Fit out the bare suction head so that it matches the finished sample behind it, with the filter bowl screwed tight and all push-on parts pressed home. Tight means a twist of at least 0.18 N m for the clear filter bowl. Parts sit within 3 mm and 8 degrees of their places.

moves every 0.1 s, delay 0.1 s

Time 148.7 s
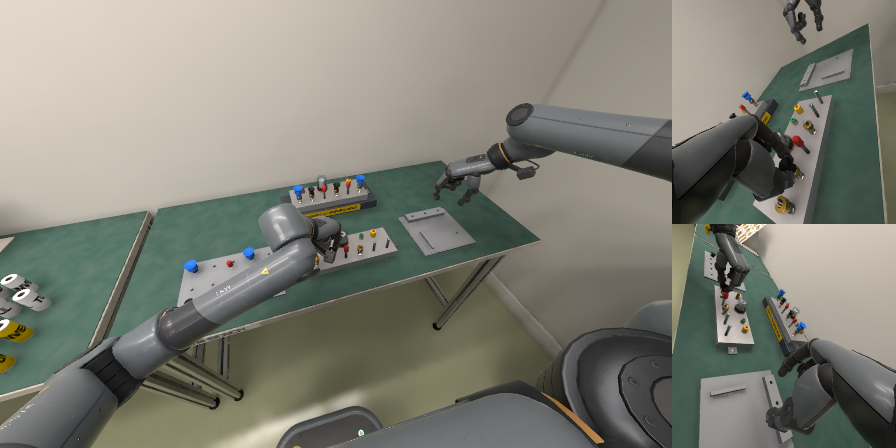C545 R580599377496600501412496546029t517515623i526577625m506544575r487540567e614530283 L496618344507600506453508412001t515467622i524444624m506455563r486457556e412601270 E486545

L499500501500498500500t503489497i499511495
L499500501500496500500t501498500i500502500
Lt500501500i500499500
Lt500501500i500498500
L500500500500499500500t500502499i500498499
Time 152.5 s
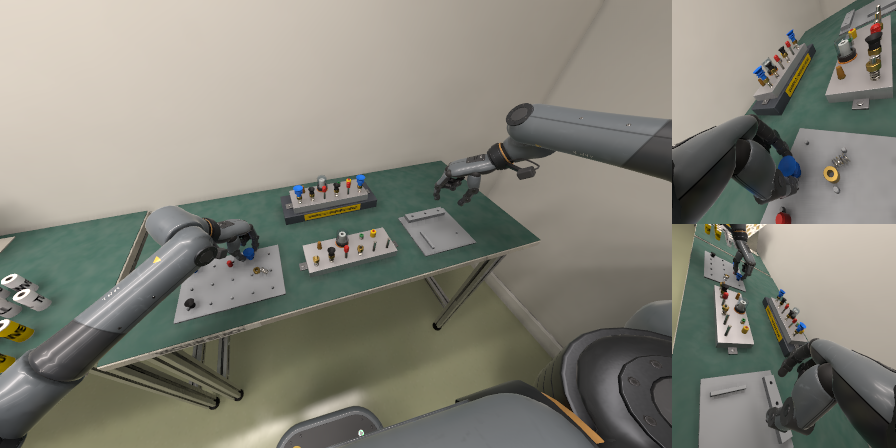C545 R580599377496600501412496546029t517515623i526577625m506544575r487540567e614530283 L438624350503600503461504408012t517475624i525437625m506456573r487459565e388594247 E486545

L526484495i499509498m500500497r500500497
L537482493m500500497r500500497
L542481492m500500497
L545482492m500500497r500500497
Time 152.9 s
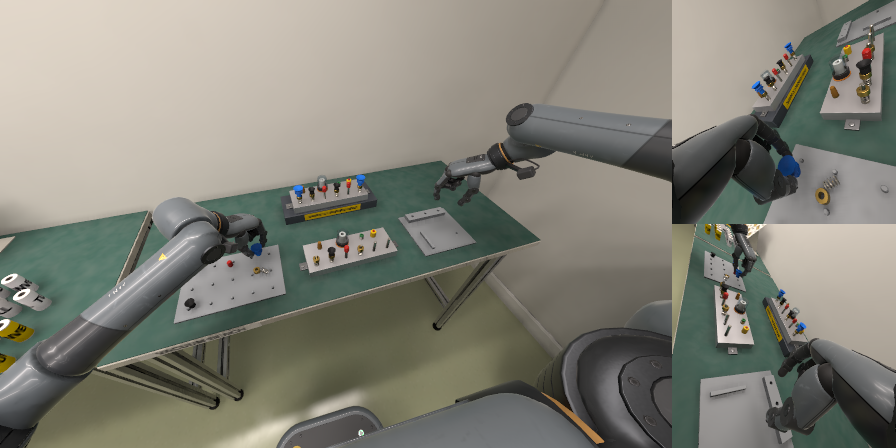C545 R580599377496600501412496546029t517515623i526577625m506544575r487540567e614530283 L450617348503600503461504408011t516474623i525437625m506456570r487460561e391595253 E486545

L546484492
L545485492m500500497r500499497
L544485492
L542487493m500500497r500499498
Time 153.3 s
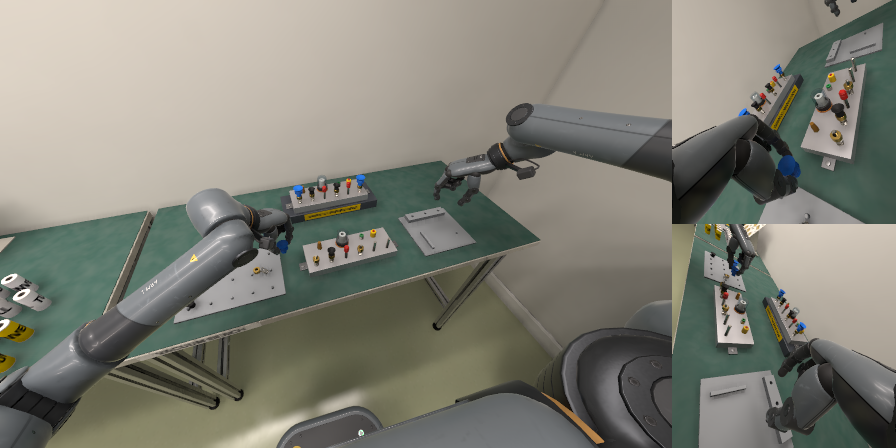C545 R580599377496600501412496546029t517515623i526577625m506544575r487540567e614530283 L469610344503600503461504408011t516474623i525437625m506456566r487459558e399596263 E486545

L539490493
L528499495
L517506497m500499499r500499499
L507506498
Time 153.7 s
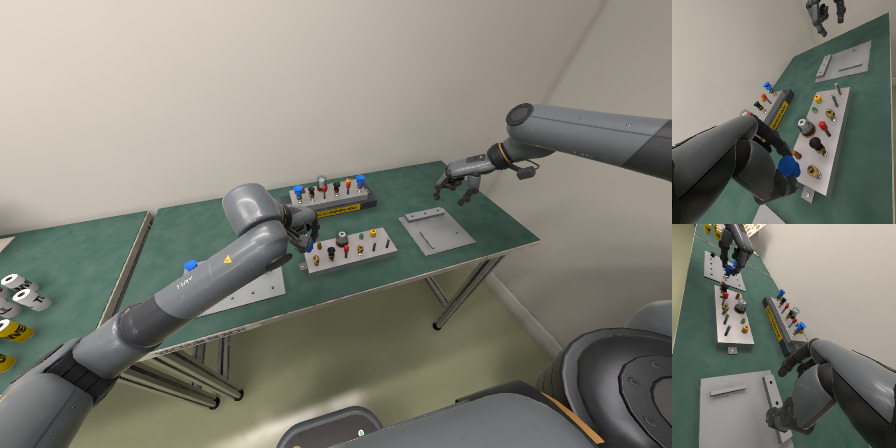C545 R580599377496600501412496546029t517515623i526577625m506544575r487540567e614530283 L483608342502600503461503408011t516474623i525437625m506456564r487458557e406597269 E486545

hold
hold
L500500500
hold
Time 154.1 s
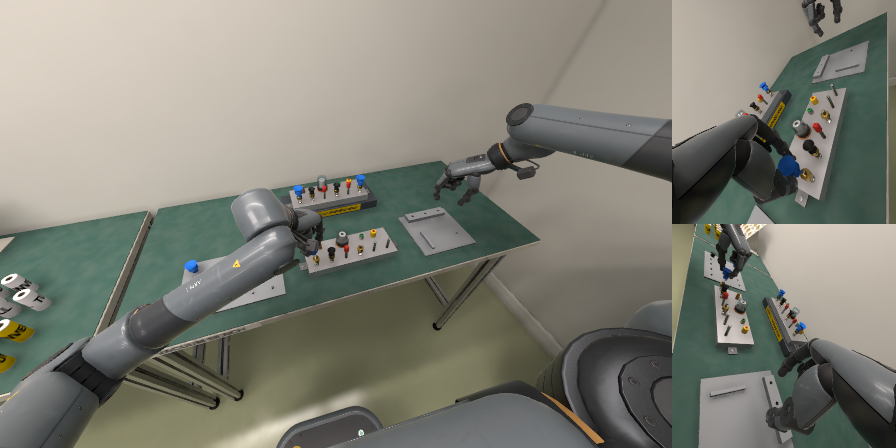C545 R580599377496600501412496546029t517515623i526577625m506544575r487540567e614530283 L485609341503600503461504408012t516474623i525437625m506455563r486457556e406598269 E486545

L501502500
L503504500
L504505499
L503505499
L502506499
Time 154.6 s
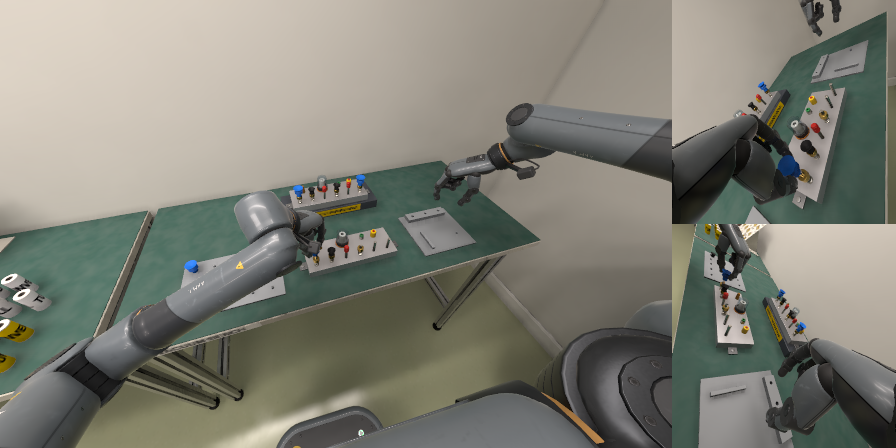C545 R580599377496600501412496546029t517515623i526577625m506544575r487540567e614530283 L486611341503600503461504408012t516474623i525437625m506455563r486457556e407598268 E486545

L501506499
L500505499
hold
hold
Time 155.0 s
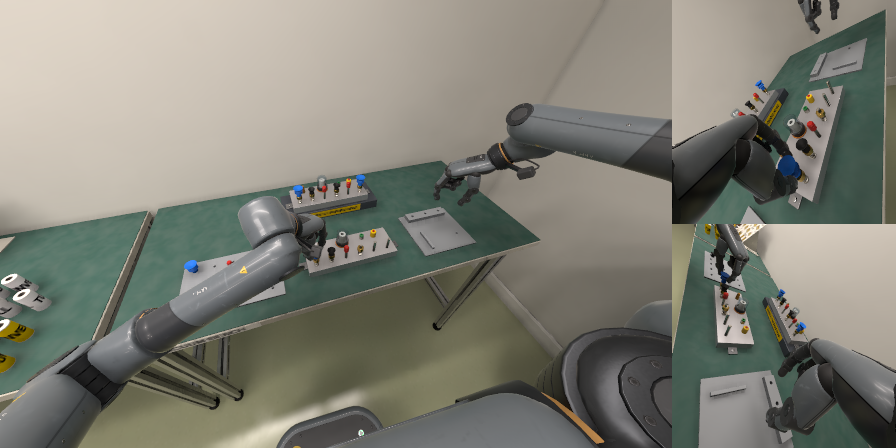C545 R580599377496600501412496546029t517515623i526577625m506544575r487540567e614530283 L486613341503600503461504408012t516474623i525437625m506455563r486457556e407599268 E486545

hold
L500501500t503487497i499514495m500500501r500500501
L500503500t504480494i498520492
L500505500t504479494
L500505500
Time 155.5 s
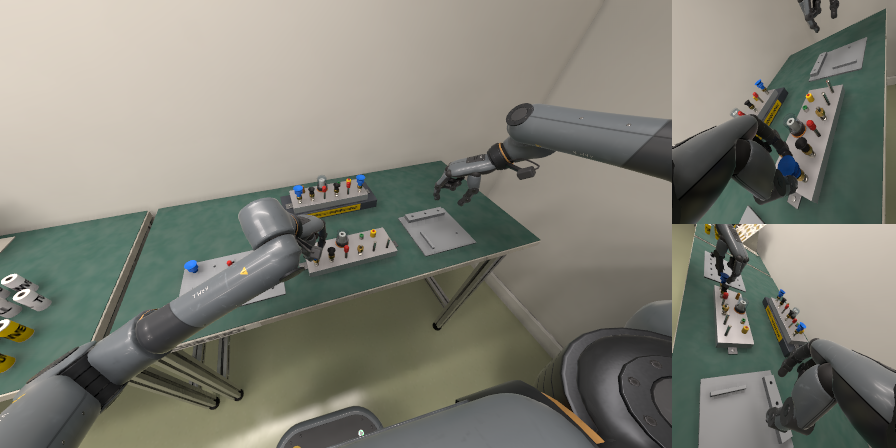C545 R580599377496600501412496546029t517515623i526577625m506544575r487540567e614530283 L486614341503600503461504408011t516474623i525438625m506455564r486457557e407599267 E486545

L500507500m500500499r500500499
L500509500
hold
L500500500
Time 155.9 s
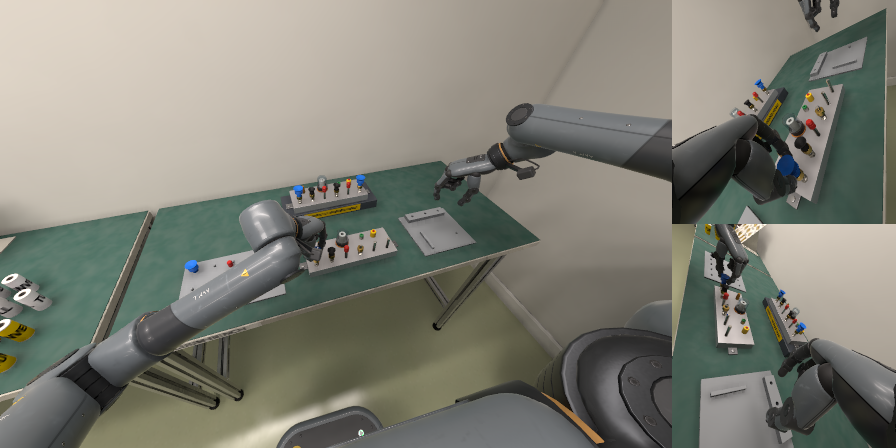C545 R580599377496600501412496546029t517515623i526577625m506544575r487540567e614530284 L486615342503600504461504408010t515473623i525438624m506455563r486457556e407600267 E486545

hold
L500500500500500500500
hold
L500500500
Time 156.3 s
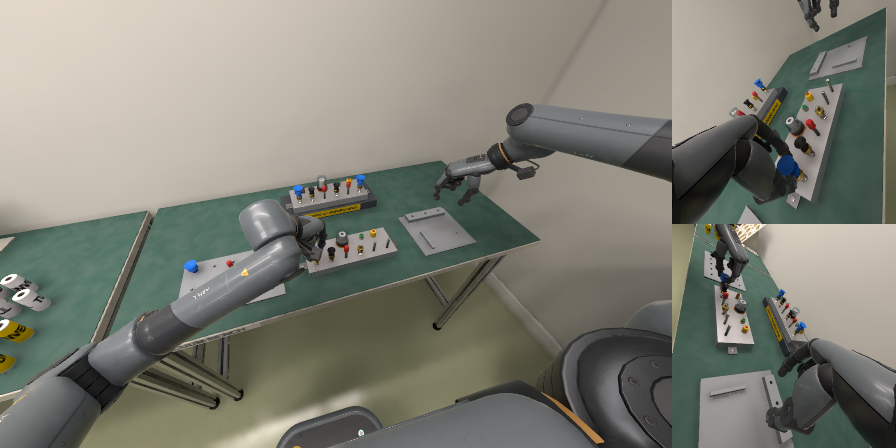C545 R580599377496600501412496546029t517515623i526577625m506544575r487540567e614530283 L486614341503600503461504408010t515473623i525438625m506455563r486457556e407600267 E486545

hold
R495500499500499500500i500501500 L500500500500499500500t504487497i499513496
R481501496500495500500 L500500500500497500500t501497499i500503499
R466503494500490500500 L499500499500496500500t500501500i500499500
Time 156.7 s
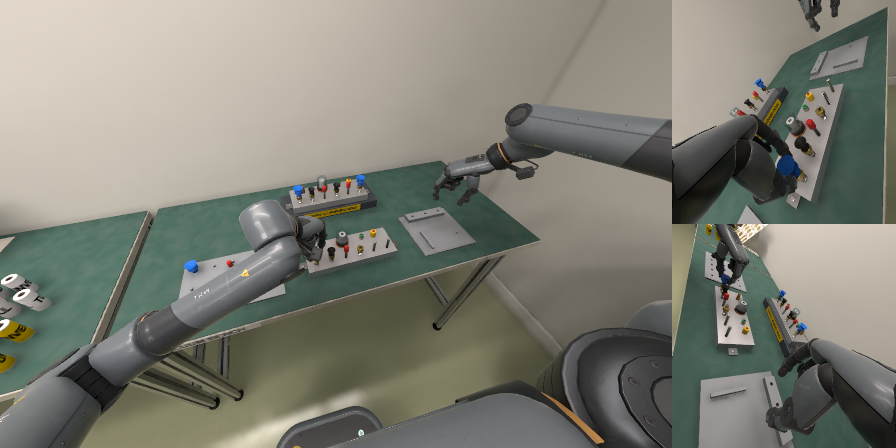C545 R577599377496600501410496544029t517515623i526578625m506544575r487540567e613530284 L486614341503600503463504407011t515474623i525438625m506455563r486457556e407600267 E486545

R456505492500485500500 Lt500501500i500499500
R452505490500482500500 Lt500502500i500498500
R451506489500482500500 L500500500t500503500i500498500
R451507488500482500500 L500499500t501507500i501492500m500501503r500501503
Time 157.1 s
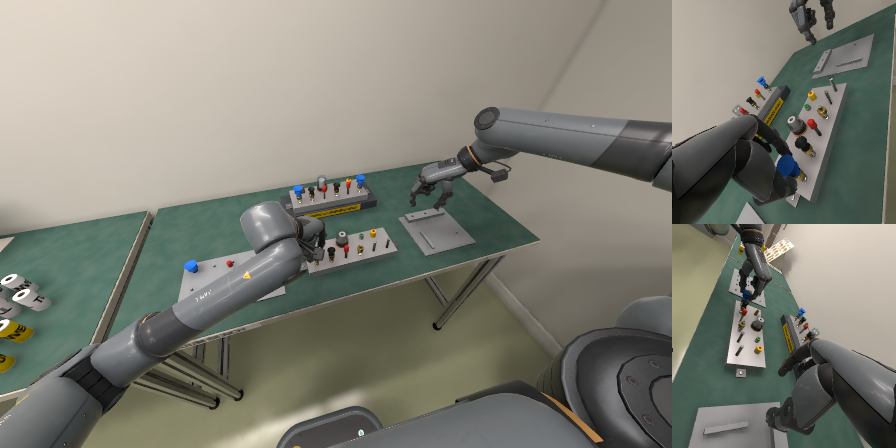C545 R557601373496600500402496521029t517515623i526578625m506544575r487540567e611531290 L486614341503600503465504406015t515476623i525435625m506455563r486457556e407600267 E486545

R452507488500482500500e486501522 L500498500i501490500m500500506r500501505
R452506489500482500500e483500524 L497494500500499500500t502504500i501493500m500499507r500501505
R452505490500482500500 L490485499499497499500m500500506r500501506
R452505490500481500500 L480483499499494497500m500500505r500501505
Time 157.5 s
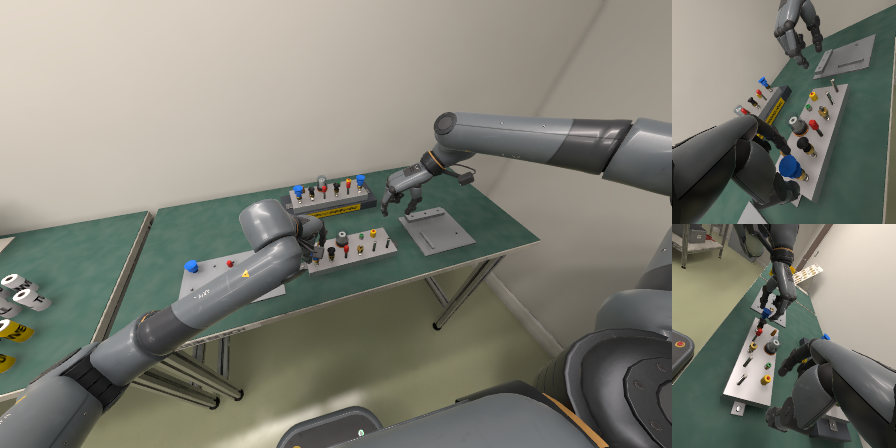C545 R537604368497600499400497494029t517515623i526578625m506544575r487540567e604532300 L484611341503600503467504406024t517481623i526426625m506455570r487459562e407599267 E486545

R451505490500482501500 L467495497498490496500m500501504r500501505
R452506490500482501500 L457511496497488495500
R453508491500482500500e471507526 L455519496497488495500m500500502
R456510492500484500500e469507525 L457522497497488495500
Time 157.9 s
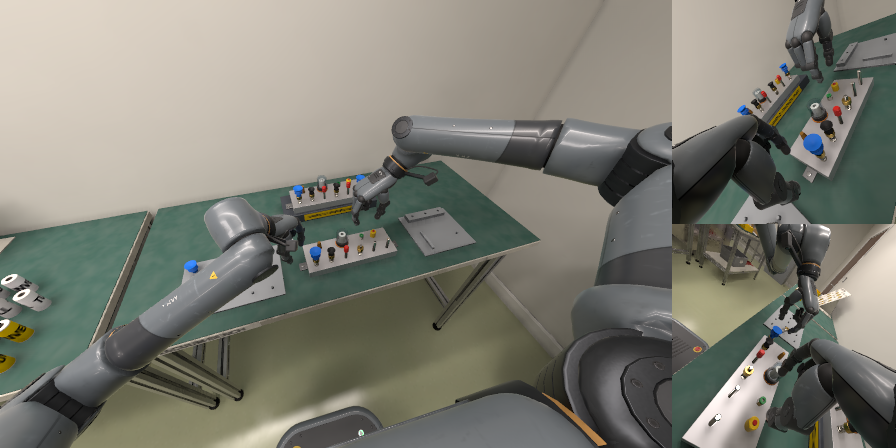C545 R516607364497600498406496467029t517515623i526578625m506544575r487540567e593536311 L468613339510599500482502402024t517482623i526426625m506456574r487460567e400602256 E486545

R463510493500488500500e474507519 L459522498497488495500
R473512494500492500500e480508514 L462521498498489495500
R487515497e489505507 L468517497499492497500
R496516498e496505503 L476513497499495499500
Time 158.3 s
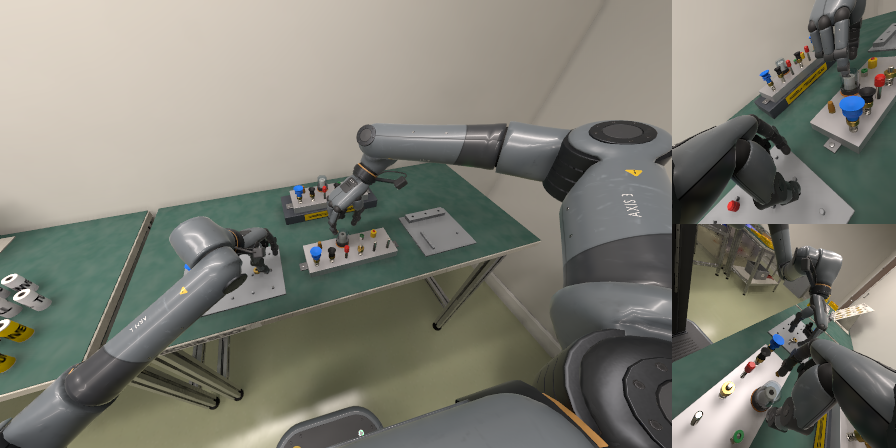C545 R504613361497600497411497455029t517515623i526578625m506544575r487540567e584539317 L452622338517598499498500400024t517482623i526426625m506456575r487460567e395603243 E486545

R500514499 L488507499
R501510499 L497502500
R501506500 L500500500
hold
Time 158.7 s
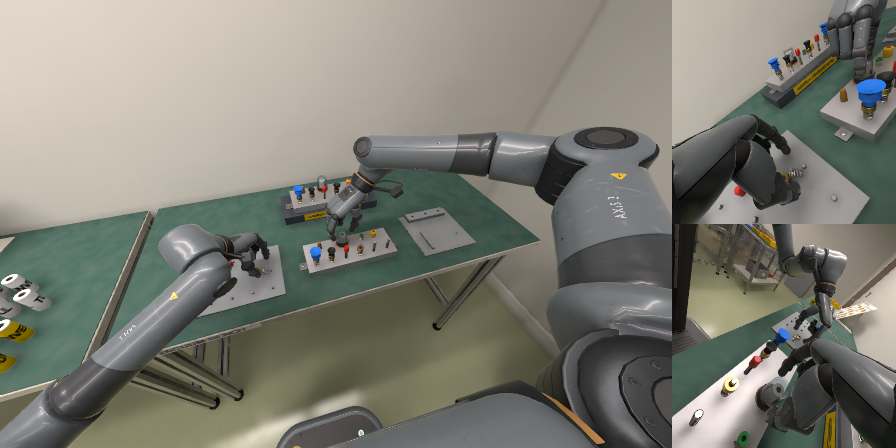C545 R504617361497600498411496455029t517515623i526578625m506544575r487540567e584541317 L449624338517598499500499400024t517482623i526426625m506456575r487460567e394603241 E486545

hold
R498499499t500501500i500499500
R498499498t500505500i500495500
hold
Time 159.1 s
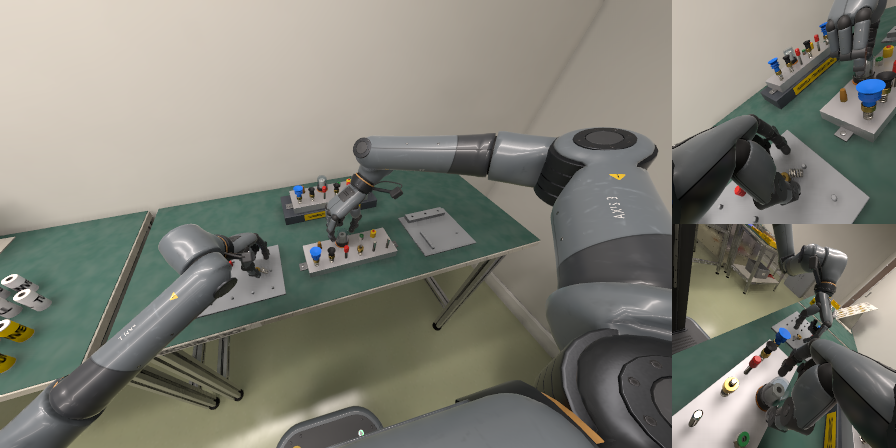C545 R503617360497600498411496455028t517516623i526577625m506544575r487540567e584541318 L449624338517599499500499400024t517482623i526426625m506456575r487460567e394603241 E486545

Ri500495500
Rt500503500i500496500
Rt500503500i500496500
R500499500500503500500t500503500i500496500
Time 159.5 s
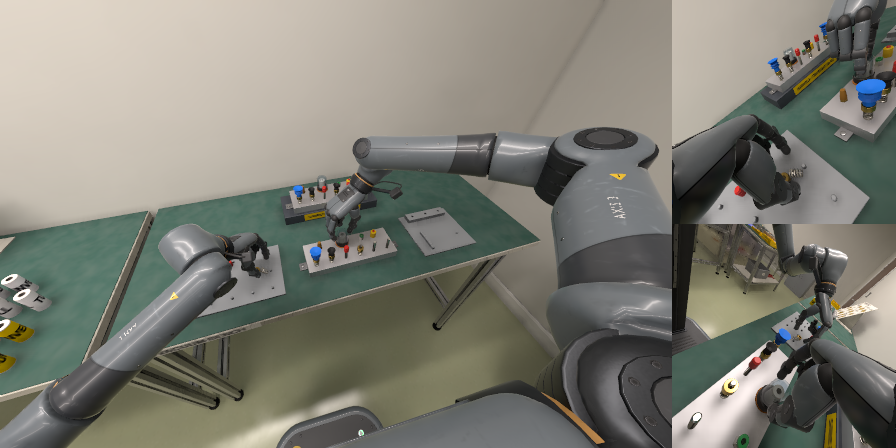C545 R503617360497600498411496455020t517521623i526571625m506544575r487540567e584541318 L449624338517599499500499400024t517482623i526426625m506456575r487460567e394603241 E486545

R500499500500506500500t500504500i500496500
R500499500500508500500t500499500i500496500
R500500500500509500500i500495500
R500500500500510500500t501506499i500495499r500500499
